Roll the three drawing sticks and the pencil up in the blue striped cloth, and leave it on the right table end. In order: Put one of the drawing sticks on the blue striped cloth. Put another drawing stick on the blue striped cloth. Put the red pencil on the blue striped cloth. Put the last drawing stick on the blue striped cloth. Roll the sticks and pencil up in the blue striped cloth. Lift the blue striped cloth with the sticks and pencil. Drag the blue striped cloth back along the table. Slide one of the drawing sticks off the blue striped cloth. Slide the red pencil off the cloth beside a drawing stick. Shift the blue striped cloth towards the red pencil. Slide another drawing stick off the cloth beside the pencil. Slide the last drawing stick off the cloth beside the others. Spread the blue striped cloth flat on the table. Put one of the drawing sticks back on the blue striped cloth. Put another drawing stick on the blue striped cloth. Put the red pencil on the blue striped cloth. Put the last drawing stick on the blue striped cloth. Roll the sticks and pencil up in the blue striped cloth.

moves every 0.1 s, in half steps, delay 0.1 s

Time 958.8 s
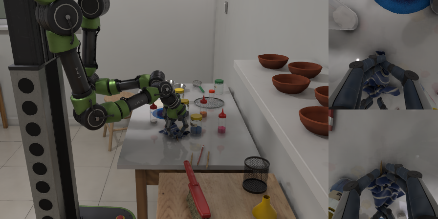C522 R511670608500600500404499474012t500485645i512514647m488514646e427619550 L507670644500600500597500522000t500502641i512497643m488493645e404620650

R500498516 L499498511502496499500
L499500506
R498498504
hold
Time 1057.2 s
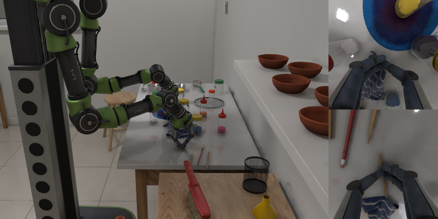C522 R517673589501600500404501472000t500493643i512506646m488507646e424620544 L506666663500600500591500541000t500502641i512497643m488493645e404620646

hold
hold
hold
hold
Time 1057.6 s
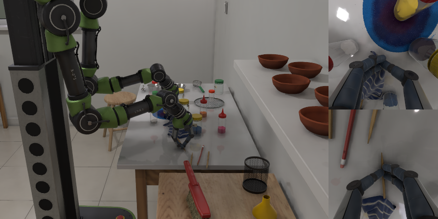C522 R517673589501600500404501472000t500493643i512507646m488507646e424620544 L506665664500600500590500543000t500502641i512497643m488493645e405620646

hold
hold
hold
hold
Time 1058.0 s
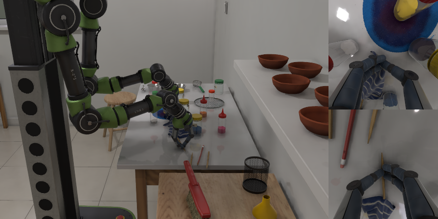C522 R517673589501600500404501472000t500493643i512507646m488507646e424620544 L506665664500600500590500543000t500502641i512497643m488493645e405620646

hold
hold
hold
hold
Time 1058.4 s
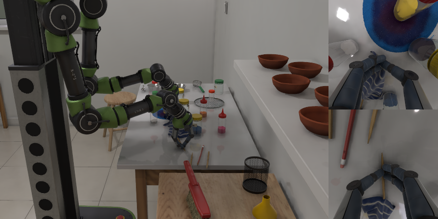C522 R517673589501600500404501472000t500493643i512507646m488507646e424620544 L506665664500600500590500543000t500502641i512497643m488493645e405620646

hold
hold
hold
hold
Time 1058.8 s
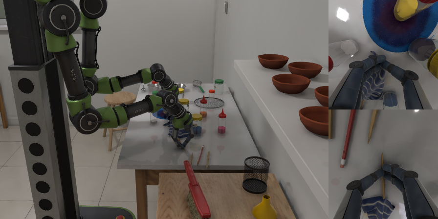C522 R517673589501600500404501472000t500493643i512507646m488507646e424620544 L506665664500600500590500543000t500502641i512497643m488493645e405620646

hold
hold
hold
hold
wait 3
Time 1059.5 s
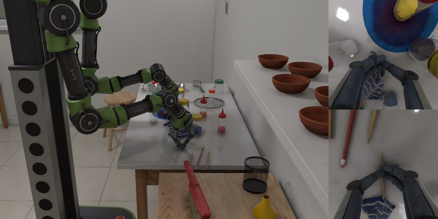C522 R517673589501600500404501472000t500493643i512507646m488507646e424620544 L506665664500600500590500543000t500502641i512497643m488493645e405620646

hold
hold
hold
hold
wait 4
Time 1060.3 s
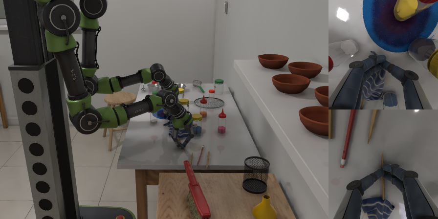C522 R517673589501600500404501472000t500493643i512507646m488507646e424620544 L506665664500600500590500543000t500502641i512497643m488493645e405620646

hold
hold
hold
hold
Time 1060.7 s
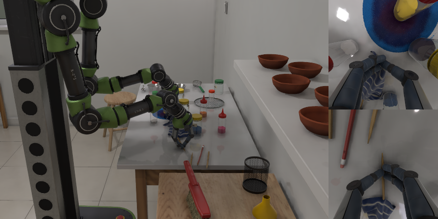C522 R517673589501600500404501472000t500493643i512507646m488507646e424620544 L506665664500600500590500543000t500502641i512497643m488493645e405620646

hold
hold
hold
hold
